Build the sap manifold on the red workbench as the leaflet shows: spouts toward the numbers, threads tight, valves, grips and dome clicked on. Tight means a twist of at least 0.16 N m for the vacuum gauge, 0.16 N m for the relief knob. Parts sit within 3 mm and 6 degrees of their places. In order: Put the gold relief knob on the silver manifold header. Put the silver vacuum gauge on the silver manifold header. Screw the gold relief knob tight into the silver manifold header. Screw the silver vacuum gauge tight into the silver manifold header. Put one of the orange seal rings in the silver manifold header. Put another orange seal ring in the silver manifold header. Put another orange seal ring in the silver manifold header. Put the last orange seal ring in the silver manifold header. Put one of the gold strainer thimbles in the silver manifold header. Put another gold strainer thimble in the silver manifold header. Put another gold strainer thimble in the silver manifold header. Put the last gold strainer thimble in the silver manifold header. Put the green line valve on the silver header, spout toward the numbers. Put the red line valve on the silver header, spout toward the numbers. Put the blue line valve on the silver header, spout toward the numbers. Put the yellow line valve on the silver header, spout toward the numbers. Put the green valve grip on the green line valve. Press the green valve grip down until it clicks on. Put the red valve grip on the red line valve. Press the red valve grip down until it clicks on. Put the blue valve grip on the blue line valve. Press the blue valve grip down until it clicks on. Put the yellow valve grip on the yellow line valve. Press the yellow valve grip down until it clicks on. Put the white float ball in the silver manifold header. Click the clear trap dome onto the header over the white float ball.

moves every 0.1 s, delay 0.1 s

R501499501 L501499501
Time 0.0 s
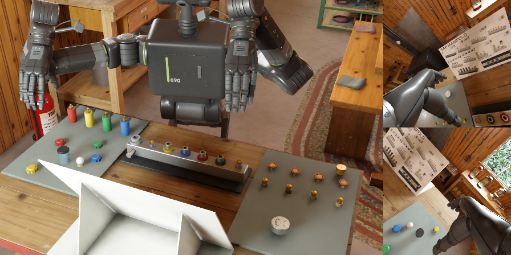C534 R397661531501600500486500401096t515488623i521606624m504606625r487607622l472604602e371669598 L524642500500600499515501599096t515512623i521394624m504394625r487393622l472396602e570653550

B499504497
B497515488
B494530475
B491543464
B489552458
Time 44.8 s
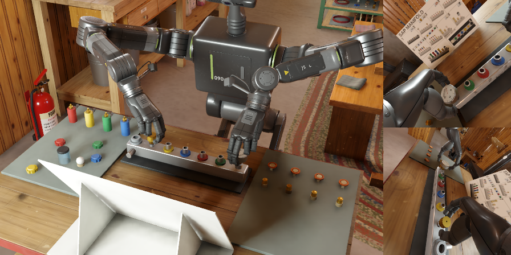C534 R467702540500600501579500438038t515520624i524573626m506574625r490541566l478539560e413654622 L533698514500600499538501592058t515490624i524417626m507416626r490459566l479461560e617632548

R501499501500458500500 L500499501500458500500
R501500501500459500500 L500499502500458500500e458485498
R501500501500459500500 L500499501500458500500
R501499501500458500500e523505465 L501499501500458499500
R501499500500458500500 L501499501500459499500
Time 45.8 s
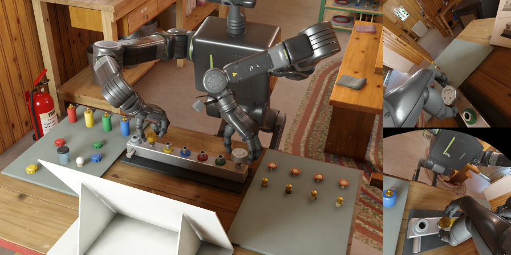C534 R468702540501600501577499564038t515520624i524573626m506574625r490541566l478539560e432661595 L532698514500600500417501556058t515490624i524417626m507416626r490459566l479461560e584626546

R501499501500463501500e535461486 L501499501501463500500
R500497501500476501500e526467494 L501498501500476500500
R500498501
hold
hold
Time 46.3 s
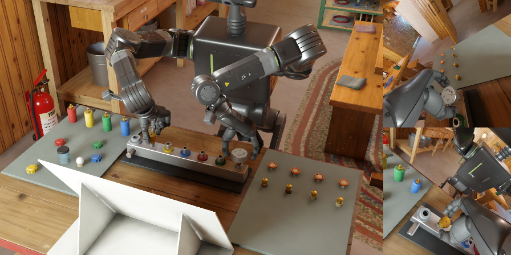C534 R468701540499600501537499593038t515520624i524573626m506574625r490541566l478539560e444649589 L532698514501600500400501509058t515490624i524417626m507416626r490459566l479461560e575628546

hold
L501499500500500500500
L501499501
R501499501
R501500501
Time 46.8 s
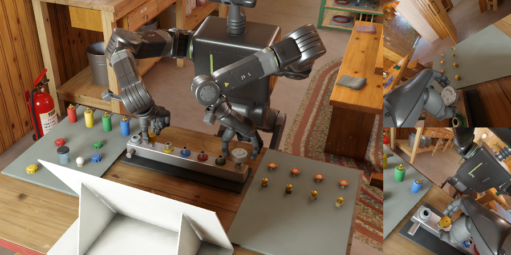C534 R468702540499600501537499593038t515520624i524573626m506574625r490541566l478539560e444649589 L532698514501600500400501509058t515490624i524417626m507416626r490459566l479461560e575628545

hold
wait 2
Rt500502500i500496500m500497500 Lt500497500i500502500m500503500
Rt500508500i500491500m500491500 Lt500491500i500508500m500509500
Rt500511500i500488500m500488500 Lt500488500i500511500m500513500
Rt500510500i500494500m500495500 Lt500490500i500510500m500506500
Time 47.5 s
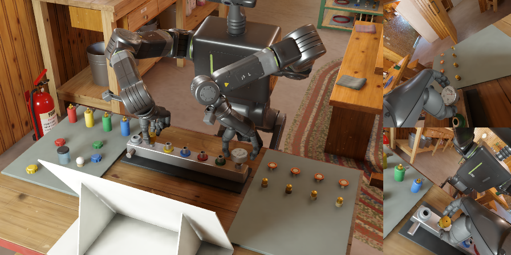C534 R468702540499600501537499593032t515523624i524569626m506570625r490541566l478539560e444649589 L532698514501600500400501509052t515487624i524419626m507420626r490459566l479461560e575628545

Rt500503500m500498499 Lt500502500m500505500
Rt501503499i499496499m500497499 Lt500495499i500503499m500504498l500500499
Rt501509497i498493498m500493498r500500497l501500498 Lt501488498i499505499m500506498r500500497l501500498
Rt502515496i498490497m499491497 Lt501482497i499506498m500507497l501500497
Rt501509498i499494498m500495498r500500497l501500497 Lr500500497
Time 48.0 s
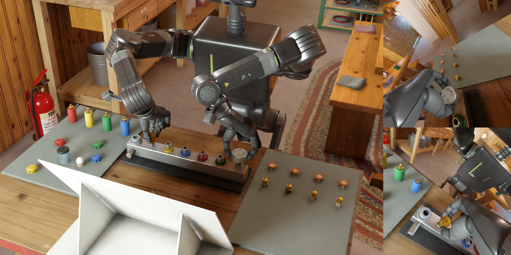C534 R468702540499600501537499593021t515528624i524564626m506564626r490541564l479539559e444649589 L532698514501600500400501509042t515483624i524426626m507427626r490459564l479461558e575628545

Ri499494498m500495498r500500497 Lt501482497i499509499m499509498r500500497l501500497
R501498501500502500500t501509497l501500498 L501498501500502500500t501483497i499509499r500500497
R500498501500515500500r500500497l500500498 L501498500500515500500r500500497l500500498
R500498501499529500500 L500499500500529500500r500500497l500500498
R500498501499537500500t501510498r500500497l500500498e478498517 L500498501500538500500
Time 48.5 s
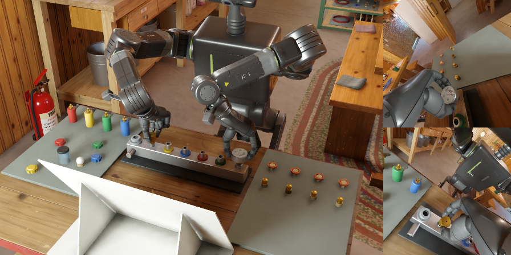C534 R468702540499600501548499588020t515528624i524564626m506564625r490540560l479539555e441649591 L532698514501600500402501522041t515483624i524427626m506427626r490460560l479461554e578627546

R500498501500539500500t501511497i499493498m500494497l500501498 L500498501500539500500r500499498l500499498
R500499501500539500500t502513497i499492498m500493497r500501498l500501498e473503522 L500498501500539500500e525492504
R500499501500539500500t502514496r500501498l500501498e469512524 L500498501500539500500
R500498501499539500500e468516526 L500498501500539501500r499499499l500499499
R500498501499539500500r499501499l500501499 L500498501500539501500
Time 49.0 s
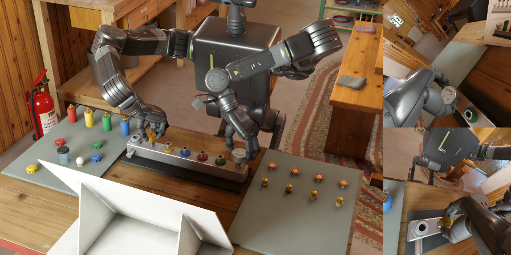C534 R468702540499600501589500545020t514528624i525563625m507563625r490541557l478541552e430650600 L532698514501600500432501574041t515483624i524427626m506427626r491459557l479460552e588624547

R500498501499539500500l500501499 L500498501500539501500
R500498501499539499500 L500498502500539500500m501509497r500499499l500499499
R500498501499539499500t503514496r500501499e484489531 L500498502500539500500e538511501
R500498501500540500500 L500498502500539500500
R501498502500540500500 L500498502500539501500
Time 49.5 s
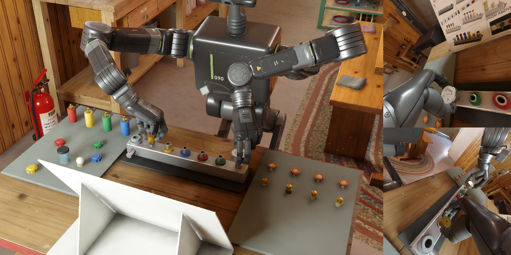C534 R467702540500600501598500480020t514529624i525563626m507563625r490542556l478542551e418651615 L532698514501600499493501600041t515483624i524427626m506427626r490458556l478458551e606627547

R501498502499539500500e496479525 L500498502500539501500e536520501
R500498502499538500500 L500498502500539501500
R500498502500538500500 L500499502500539500500
R501498501500539500500e512469511 L500499501500539500500
R501498501500539500500 L500499501501539500500
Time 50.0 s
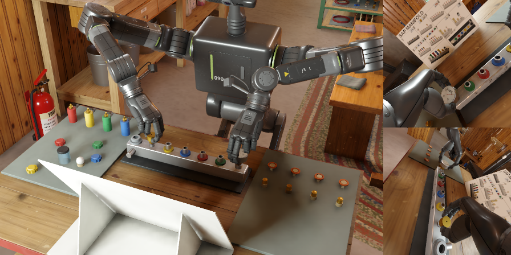C534 R467702540501600500559500419019t514529624i525563626m507563625r490543556l478542551e418636628 L532698513500600499563501578041t515482624i524427626m506427626r490457556l478458551e625639548

R501499501500539500500 L501498501501539500500e512520497
R501499501500538501500 L501498501500539501500
R501499502500538501500e530469492 L501499502500538501500
R501499501500539501500e517489487 L501499501500539500500
R500499501500540501500t505513496i498492497r500501500e508502481 L500499501500540499500
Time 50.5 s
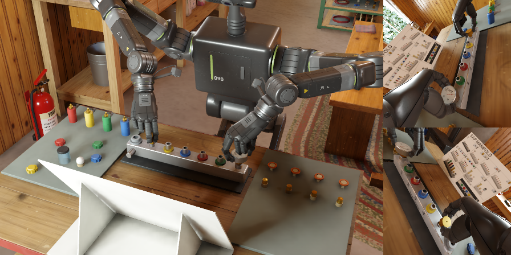C534 R467702541501600500497500400019t513529624i525563626m507564625r490543556l478542551e431620627 L532698513499600500597501523041t515482624i524426626m506427626r490457556l478458551e628650544

R500499501500540501500e507507476 L501499502500540500500
R501498501500539501500e506511472 L501499501500539500500
R501498501500539501500e511510470 L501499501500539500500
R501499501501540501500 L501499501499540500500
R501499501501540500500 L501498501499540500500
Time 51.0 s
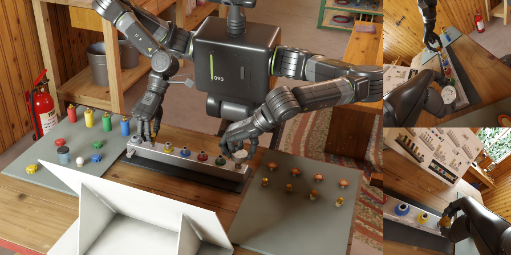C534 R467702541500600499435499424019t515529624i525563625m507564625r490543556l478542551e436623615 L532698513499600501590501457041t515482624i524426626m506427626r490457556l478458551e617656537

R501499501501539500500 L501498501500539500500e462503487
R501498501500539501500 L501499501500539499500
R501498501501540501500 L501499501500539499500
R501499500501540501500e519513473 L501499500499540500500e460501493
R501499500501539500500 L501499500499539500500
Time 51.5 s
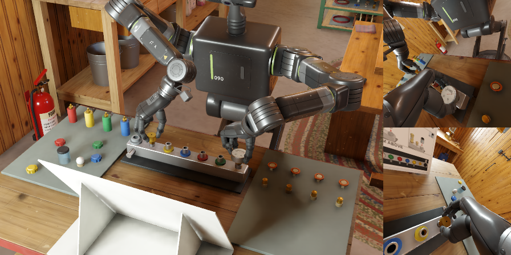C534 R467702541500600499403499475019t515529624i525563625m507563625r490543556l478542551e447622605 L531698513499600501549501413041t515482624i524426626m506427626r490457556l478458551e603658533

R501499501500539500500 L501499500499539499500
R501498501501539500500 L501499501500539499500e464490501
R501498501501537500500 L501499501500537499500e466471508
R501499501501526500500 L501498500499526499500e474469509
R501498501500512500500 L501498500499512500500
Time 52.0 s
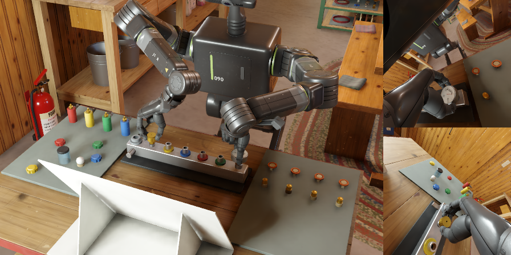C534 R467702541499600499408500540019t515529624i525563625m507563625r490543556l478542551e454628595 L531698513500600502484502401041t515482624i524426626m506426626r490457556l478458551e586653533

L501499500
hold
hold
L501499501500500500500
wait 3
L501499501500500500500
hold
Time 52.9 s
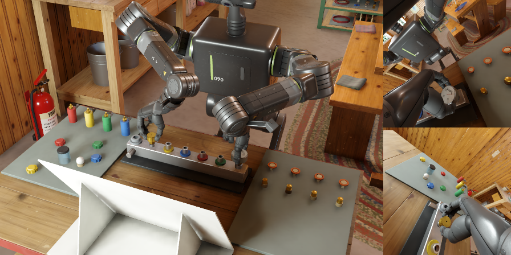C534 R468702541499600500413500549019t515529624i525563625m507563625r490543556l478542551e455629594 L531698514500600502473502404041t515482624i524426626m506426626r490457556l478458551e583649534

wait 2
Rt502511497i498493498m500495498 Lt501487498i499508498m500508498
Rt501504499i499497499m500498499 Lt500495499i499503499m500503499
Rt500499500i500501500m500501500 L501498500499499500500t500501500i500499500m500499500
Rt500499500i500501500m500501500 Lt500501500i500499500
Rt500498500i500501500m500502500 Lt500502500i500498500m500498500
Rt500498500i500502500m500502500 L500499501t500502500i500498500m500498500
Rt500495500i500506500m500506500r500499501l500500501 Lt500505500i500494500m500495500r500500501l500500501
Rt500494501i499509500m500508500r500498504l500498504 Lt500506500i500492500m500491499r500500503l500501503
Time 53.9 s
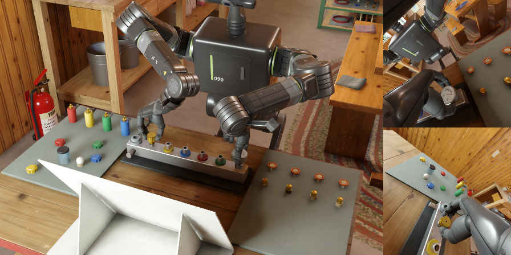C534 R468702541499600500413500549025t515526624i525566626m506566625r490543556l478542551e455629594 L531698513500600501474501404047t515485624i524423626m506423626r490457556l478458551e583649534

R500499501i499506500m500506500r500499503l500499503 Li500494500m500494499r500501503l501503504
Rr500498506l501498505 Lt501502500i500498500r500502507l500501504
Rr500500504l501500503 Lm500501500l500500502
Rr500500504l500500503 Lr500500504l500500502
R500499501500498500500r500500502l500500502 L500499501500498500500r500500502
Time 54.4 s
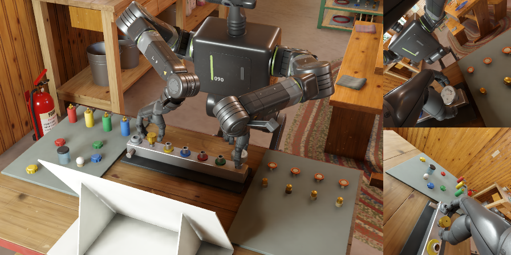C534 R468702541499600500413500549038t515520625i524574626m506574625r490541562l478540556e455629594 L531698513500600501474501404059t515490624i524416626m506416625r490460563l478460555e583649534

R500499501500486500500r500500502 L500499501500485500500r500500502l501500502
R500499501500471500500r500500502l501500501 L500499501500470500500e519499499
R500499502500461500500r500500502l501500501 L501498502500461500500l500500502
R500499502500459500500r500499501e482491519 L501498502499459500500
R500498502500459500500 L500499502500458500500
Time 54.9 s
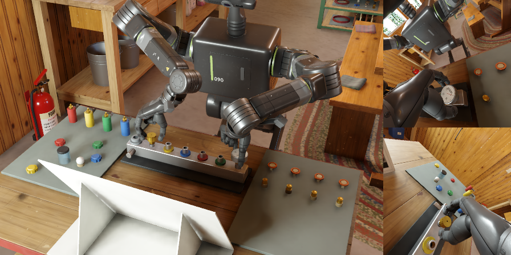C534 R467702541499600500402499519038t515520625i524574626m506574625r490541566l479540559e451627598 L531698513500600501506501400059t515490624i524416626m506417625r490459566l479460558e590649534

R500498501500459500500e488497512 L500499501500458501500l501500501e541511502
R500499501500459500500 L500499501500459501500
R500499501499459499500 L500499500500459501500
R499499502499459499500 L500498501500458500500
R499499502500459500500 L500498502500458500500
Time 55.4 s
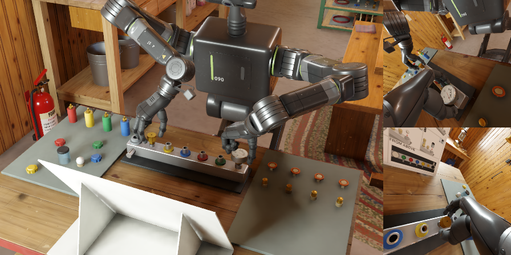C534 R467702541500600500418500443038t515520625i524574626m506574625r490540566l479540559e436626611 L532698513500600501576501435059t515490624i524416626m506417625r490459566l479460559e613651538

R499499502500459500500e469513526 L500498502500458500500e531489516
R499499501500459499500 L500499501500459501500
R499499501500459499500 L500498501499459501500e520480518
R499500502500459500500 L500499501500458500500
R499499502499459500500 L499498502500458500500e509478516
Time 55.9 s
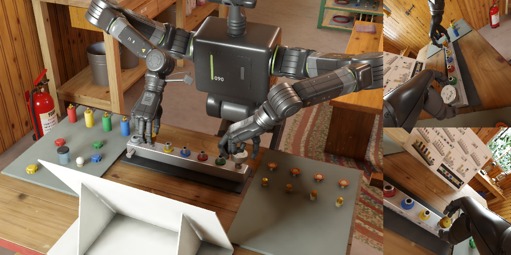C534 R467702541500600500468500405038t515520625i524574626m506574625r490540566l479540559e424632621 L532698513499600500600501493059t515490624i524416626m506417625r490459566l479460559e624645544

R499500501500459499500 L499499502500459500500
R500499500500459499500e484523510 L499499501500459500500
R500499500500460500500 L500498501500460500500e487469513
R500498501499460500500 L500498501500460500500e487485503
R500500501500460500500 L500499501500459500500e487501492
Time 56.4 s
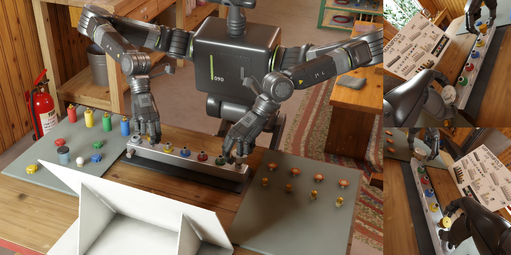C534 R467702540500600500537500407038t515520625i524574626m506574625r490540566l479540559e415644628 L532698513500600500580500560059t515490624i524416626m506417625r490459566l479460559e624631552

R500499500500459500500 L500499500499458500500e483509485
R500499500500458500500 L500499500499457500500e476503486
R500499501500458499500 L500499500500458500500
R501499502500458499500 L500498501500458500500
R501500502500459500500 L500498502500458500500
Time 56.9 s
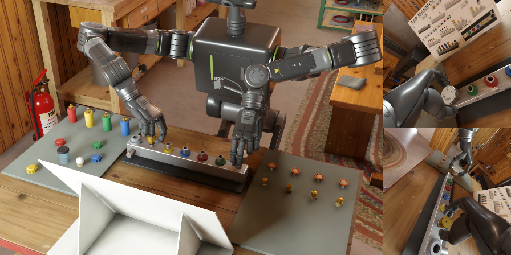C534 R467702540501600501591500459038t515520625i524574626m506574625r490540566l479540559e415657617 L532698513500600499515501599059t515490624i524416626m506417625r490459566l479460559e611630547

R501499501500459500500e518508467 L500499501500458500500e456486499
R500499500500459500500 L500500501500458499500
R501499500500458500500 L501499501500458499500
R501499501500458501500e527502467 L501499501500459500500e461498499
R501499501500459501500 L501499501500459500500
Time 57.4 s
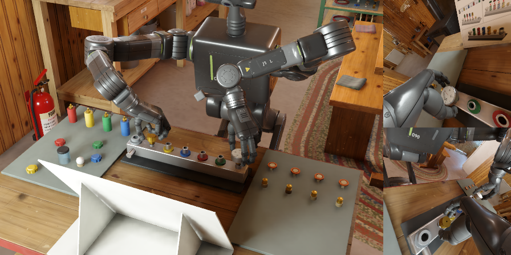C534 R467702540501600501598499522038t515520625i524574626m506574625r490540566l479540559e423661604 L532698514501600499451501587059t515490624i524416626m506417625r490459566l479460559e594625547

R501499501500459501500 L501499501500459500500
R501499501500459501500e530497474 L500499501501459500500
R501500501500459501500e532480479 L500499501500459500500
R501499501500461501500e535462486 L501499501500461500500
R500498501500472501500e528467492 L501499502500472500500
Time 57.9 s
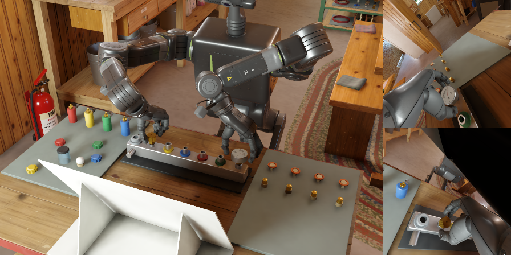C534 R468702540500600501553499585038t515520625i524574626m506574625r490540566l479540559e440654590 L531698514501600500404501527059t515490624i524416626m506417625r490459566l479460559e577628545

L501499501500486500500
R499499501500497500500
hold
R500499501
Rt500505500i500495500m500496500 L501499501t500496500i500503500m500504500
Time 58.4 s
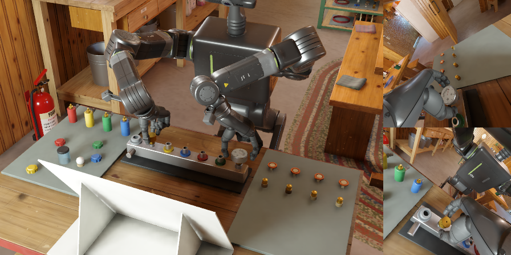C534 R468702540500600501537499593038t515520625i524574626m506574625r490540566l479540559e443650589 L531698514501600500400501509059t515490624i524416626m506417625r490459566l479460559e575629545

Rt500510500i500490500m500491500 Lt500490500i500509500m500509500
R501499501t500511500i500488500m500488500 Lt500488500i500512500m500512500
Rt500505499i500497499m500498499 Lt500498500i499501500m500501500
Rt501509497i499498498m500499498r500500498l500500498 Lt500495499i499500499m500501499r500500499l500500499
Rt501514495i499496498m499496497r500500497 Lt500488498i499503499m500504498r500500497l500500497
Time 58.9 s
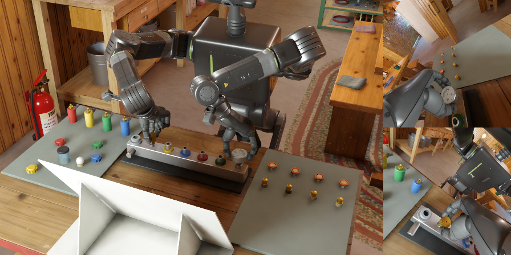C534 R468702540500600501537499593022t515528625i524564626m507565626r490540566l479540559e443650589 L532698514501600500400501509044t515483625i524425626m506425626r490459566l479460559e575629545

Rt501515496r500500497l500500497 Lt501485497i500506499m500507498
Ri499494499m500495499r500500497 Lr500500497l501500497
R501498502500504500500m500494499r500500497l501501498 L501498501500505500500t501485497i499508499m500509498r500500497
R501499501500517500500r500500497l501501498e494499504 L501499501500518500500i499508499l501499498
R501499501499531500500r500500497l500501498 L501499501500531500500r500500497l500500498e514492504
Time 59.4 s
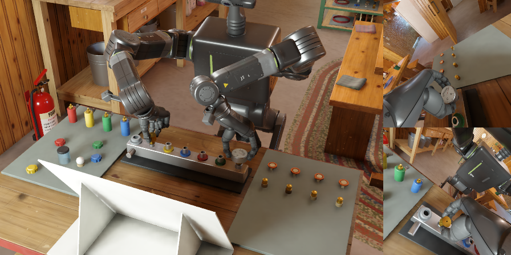C534 R468702540500600501539499592020t515529624i523564625m506565624r490540561l479540555e443650589 L531698514501600500401501511042t516481624i524425625m506425625r490460562l479460555e575629545

R501499501499538500500t501514496l500500498 L501499501500538500500l500500498
R501499501500539500500r500501497l500500498 L500499501500539500500r500499497l500500498
R501500501500539500500e471509521 L500499501500539500500
R501500501500539500500e468514525 L500499500500539501500
R501500501499539500500r499501499l500501499e469516527 L501499500500539501500r499499498l500499499e532499501
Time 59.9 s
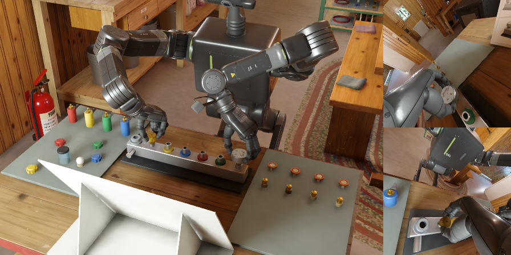C534 R467702540500600501588500548020t515529624i523564625m506565625r490541557l479541552e429651601 L532698514501600500429501571041t516482624i523425625m506425625r490459558l479460552e589626546

R501500500499539500500 L501499500500539500500
R501500500499539500500 L501499501500539500500
R501500500500539500500r500502499e482493530 L501499501500539500500e538509500
R501500500500539500500 L501499500500539501500
R501499500500539500500e489485529 L501499500500539501500
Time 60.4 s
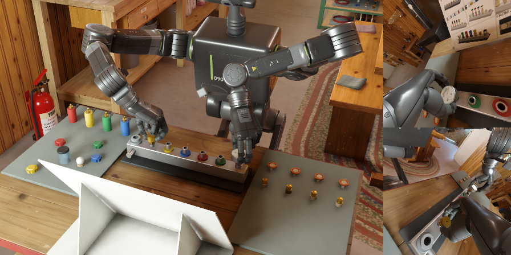C534 R467702540500600501600500490020t515529624i523564625m506565625r490542556l478542551e419652612 L532698514501600499482501598041t516482624i523426625m506425625r490458556l478459551e603627547

R500499500499539500500 L501499500500539500500e538516502
R500500500499539500500 L501499500500539500500
R500500500499539500500 L501499500500539500500
R500500500500539500500 L501499500500539501500
R500499500500539500500e513467512 L501499500500540501500t499484498i500506499m500507499r500499499l500499499e523522500
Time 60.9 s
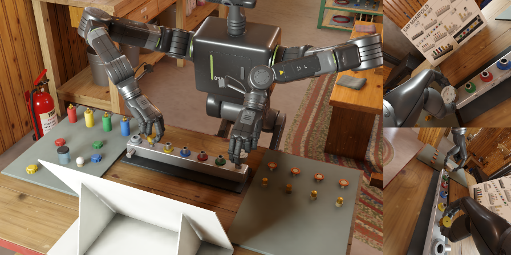C534 R467702540500600500567500426020t515529624i524564625m506565625r490543556l478542551e417640627 L532698514500600499554501584042t516482624i523426625m506426625r490458556l478459551e624638547

R500499500500539500500 L501499500500539500500
R500499500499539500500 L501499500500538500500
R500500500500538500500m500494497e531461497 L501500500501538500500
R500500500500539500500e523477492 L501500499501539500500
R500500500500539500500e513493486 L500500500500539500500
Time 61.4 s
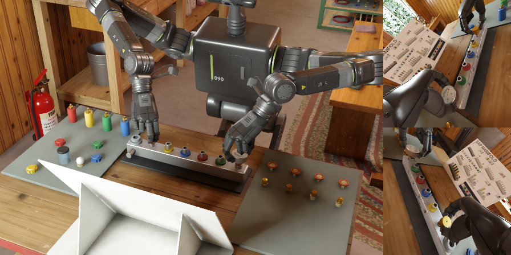C534 R467702541500600500514500401020t515529624i524564625m506565625r490543556l478542551e427624628 L532698513500600499592501539041t516481625i524425625m507425625r490457556l478458550e629647546

R500499500500540500500e507503481 L500500500500539500500
R500499500500540500500e506509476 L500500500501540500500
R499500500500540500500e506513472 L500500500501540500500
R499500500500540500500e512508471 L500500500501540500500
R499499500500539500500 L499500500501540499500
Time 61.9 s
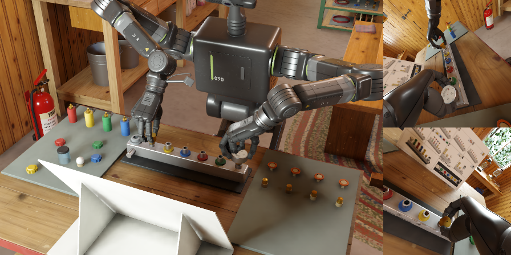C534 R467702541500600499449500414020t515529624i524563625m506565624r490543556l478542551e431625619 L532698513499600500596501473041t517481625i524425625m507425626r490457556l478458550e622655540

R500499500500539500500 L499500501501540499500
R500500500500540500500 L499500501500540499500t497486497i498509499
R500500501500540500500e530497475 L499500501500540499500e462502490
R499499501500539500500 L499500501500540499500
R500499501501539500500e521509476 L499500501501540499500
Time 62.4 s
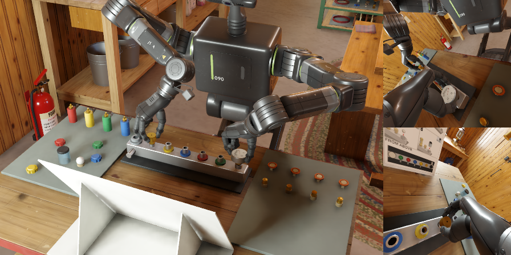C534 R467702541499600498404499471020t514529624i523563625m506565624r490543556l478542551e446624604 L532698513499600500553501415041t517480625i524424626m507424626r490457556l478458550e603658533

R500499501501540500500e514516476 L499500501501540499500
R500500501501540499500 L499500501500540499500m500509497
R500499501500538499500 L499500502499539499500e464484502
R500499502500535500500 L499500502499536499500e466468508
R500499502500523500500 L499499502500524498500e475472509
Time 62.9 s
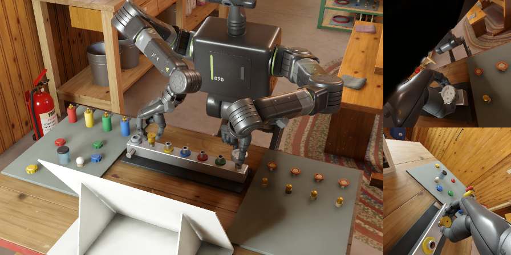C534 R467702541499600500405499531020t514529624i523563625m506565624r490543556l478542551e452630596 L531698513498600501494501400041t516480624i524424626m507424625r490457556l478458550e589657532

hold
L500500502500502499500
R500499501
hold
Rt501507499i500498500m500496499 L499499501t500493499i500504499m500505499
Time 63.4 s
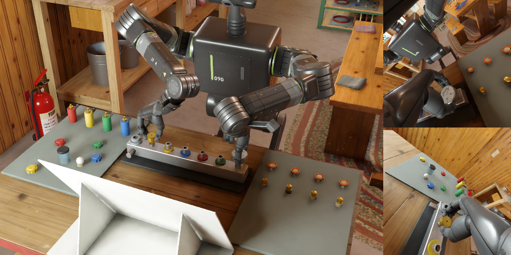C534 R468702541499600500413499549020t514530624i524563625m506565624r490543556l478542551e454631593 L531698513499600501474501404041t515481624i523425626m507424625r490457556l478458550e583650534

Rt500501500i500500501m500499500 Lt501500500i500499500m500500501
Rt500499500i500501500m500501500 Lt500501500m500499500
Rt500499500i500502500m500502500 Lt500502500i500499500m500499500
Rt500498499i500502499m500502499 Lt500502500i500498500m500498499
Rt500497500i500503500m500503500 Lt500503500i500498500m500498500
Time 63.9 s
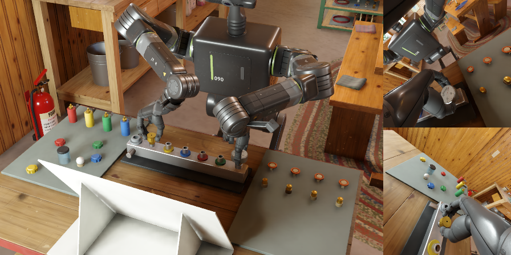C534 R467702541499600500413499549024t514527624i524566625m506567624r490543556l478542551e454631593 L531698513500600501474501404046t515482624i524422626m507422625r490457556l478458550e583650534

Rt500493500i500507500m500506501r500498504l500499501 L500499502t500507500i500494500m500493500r500500503l500502503
Rt501494500m500505501r500499503l501498505 Li500495500m500495500r500501503l500501503
Rt501496500r500498507l500499504 Li500497500m500498500r500502507l501502506
Rl500499503 Lr500501504l501501503
Ri500501500r500500504l500500502
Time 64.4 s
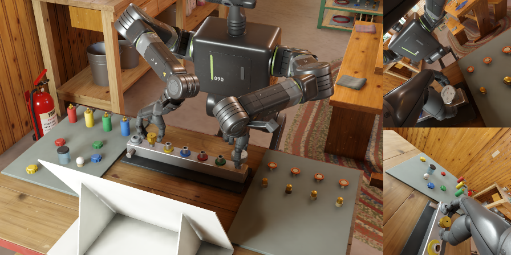C534 R468702541499600500413499549037t515521624i524573625m506573625r490541562l478540555e454631593 L531698513500600501474501403058t515489624i524417626m507416625r490459561l478460555e583650534

Rr500500502 Lr500500502l500500502
R500499501500492500500r500500502l500500502 L500499501500492500500
R500499501500476500500 L500499502500476500500r500500502e515500499
R500499501500464500500r500500502l500500502 L501499502500464500500r500500502l500500502
R500498502500459500500l501500501 L501498502500459500500e533496501
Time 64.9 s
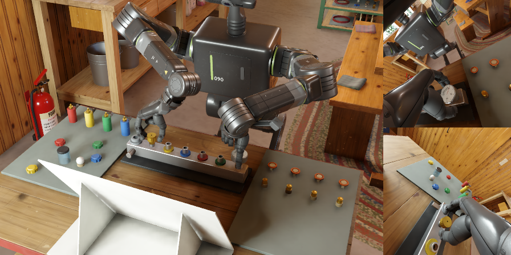C534 R467702541499600500403499524038t515520624i524573625m506573625r490541566l478540558e451629596 L531699513500600501501501400058t515490624i524417626m507417625r490459564l478460558e589650534

R500499502500459500500l501500501 L500498501500459500500l501500501
R500499501499459500500e479494521 L499499501500458500500r500501501e540507502
R500499501500459500500l500499501 L500499501500458501500
R500499501500460500500 L500499501500458501500
R500499502500459500500 L500498501499458500500
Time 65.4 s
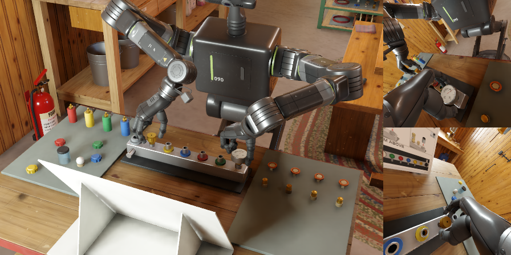C534 R467702541499600500411499455038t515520624i524573625m506573625r490541566l478539560e439627607 L532699513500600501567501425058t515490624i524417626m507417625r490460566l479460559e608651536

R499499502500459499500e469508527 L500498502499459500500
R499499502500459499500 L500498502500459501500
R499499501500459500500 L500498501500458501500
R500499501499459500500e471518525 L500499501500459500500e522484517
R499500501499459499500 L500499501500459500500
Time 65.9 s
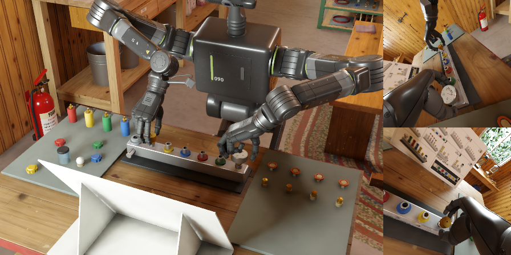C534 R467702541500600500463500407038t515520624i524573625m506573625r490541566l478539560e424633620 L532698513500600500599500488058t515490624i524417626m507417625r490460566l479460559e623646543

R499499502500459499500 L500498502500459500500e512480516
R499499501500459500500 L499499502500458500500
R499499500500459500500e484523511 L499499501500458501500
R499499500500460500500 L500498501500460501500e489467515
R500499501500460499500 L500498501500460500500e487480506
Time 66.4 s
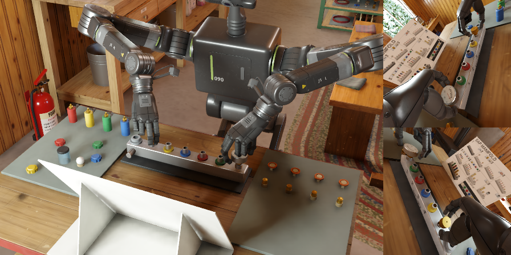C534 R467702540500600500531500405038t515520624i524573625m506573625r490541566l478539560e415644627 L532698513499600500584501555058t515490624i524417626m507417625r490460566l479460559e625633552

R500499501500459499500 L500499501500459499500e486495495
R500499501500459500500 L500499500499458500500e484506487
R500500501499458500500 L500499500499457500500e479507485
R501500501499458500500 L500499500500457500500
R500499501500458500500 L500499501500458500500
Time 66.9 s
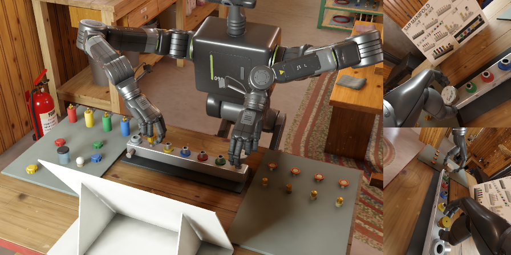C534 R467702540501600500581500442038t515520624i524573625m506573625r490541566l478539560e413654623 L532698513500600499534501594058t515490624i524417626m507417625r490460566l479460559e619633548

R500498501500459500500e514511468 L500498501500458500500
R501499501500459500500 L500499502500458500500
R501500501500459500500 L501499501500458500500
R501500501500458500500e524505466 L501499501500459499500e458493499
R501499500500458501500 L501499501501459499500
